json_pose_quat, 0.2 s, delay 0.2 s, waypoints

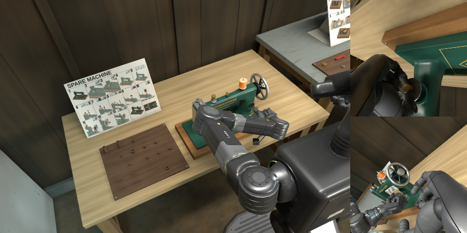R 307 -384 195, -6 100 0, 100 6 0, 32, tips 15 15 109, 16 79 109, 7 43 74, -10 41 66, -22 40 59. L 467 -104 119, 100 5 0, -3 57 82, 3, tips 17 -34 106, 18 -58 107, 6 -45 63, -10 -43 56, -22 -42 50. Base. Camera -195 483 1036, 64 -19 -75, -37 -93 -8
{"right": {"position": [0.307, -0.384, 0.195], "rotation": [0.515, -0.486, -0.513, -0.485], "gripper": 0.032, "thumb": [0.015, 0.015, 0.109], "index": [0.016, 0.079, 0.109], "middle": [0.007, 0.043, 0.074], "ring": [-0.010, 0.041, 0.066], "little": [-0.022, 0.040, 0.059]}, "left": {"position": [0.467, -0.104, 0.119], "rotation": [0.619, 0.311, 0.635, 0.342], "gripper": 0.003, "thumb": [0.017, -0.034, 0.106], "index": [0.018, -0.058, 0.107], "middle": [0.006, -0.045, 0.063], "ring": [-0.010, -0.043, 0.056], "little": [-0.022, -0.042, 0.050]}, "base": [0.000, 0.000, 0.000]}

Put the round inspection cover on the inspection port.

{"right": {"position": [0.306, -0.384, 0.195], "index": [0.016, 0.080, 0.109], "little": [-0.021, 0.040, 0.058]}, "left": {"position": [0.475, -0.103, 0.119], "rotation": [0.616, 0.309, 0.638, 0.344], "gripper": 0.000, "thumb": [0.018, -0.040, 0.103], "index": [0.020, -0.050, 0.103], "middle": [0.006, -0.044, 0.063], "ring": [-0.010, -0.043, 0.055], "little": [-0.021, -0.041, 0.051]}}
